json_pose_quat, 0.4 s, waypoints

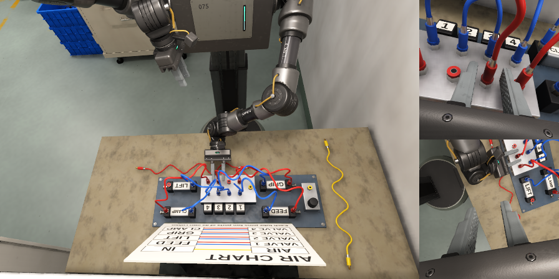R 419 -114 494, 11 21 -97, 99 -11 9, 30. L 588 -35 75, 93 2 -37, 2 -100 0, 30. Base. Camera 948 51 1048, -49 -12 -87, -5 99 -11
{"right": {"position": [0.419, -0.114, 0.494], "rotation": [0.039, -0.737, -0.665, -0.112], "gripper": 0.030}, "left": {"position": [0.588, -0.035, 0.075], "rotation": [0.004, -0.829, -0.010, -0.560], "gripper": 0.030}, "base": [0.000, 0.000, 0.000]}

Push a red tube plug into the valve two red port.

{"right": {"position": [0.419, -0.114, 0.493]}, "left": {"position": [0.582, -0.035, 0.076], "rotation": [0.005, -0.828, -0.010, -0.560]}}
